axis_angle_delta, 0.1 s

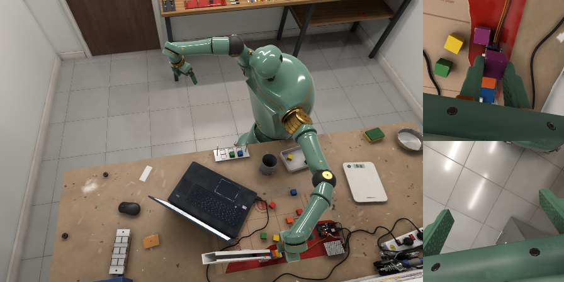R 506 -265 1023, -28 0 -96, -41 91 12, 110. L 475 684 862, -8 3 -100, 31 95 0, 24. Base. Camera 839 718 2036, -23 -47 -85, -90 44 0

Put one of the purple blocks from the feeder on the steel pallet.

right position: 0.0 0.0 0.0
left position: -0.3 -3.1 2.0; rotation: 0.00 -0.08 -1.00 5.5; gripper: 1.4
base: 0.0 0.0 0.0
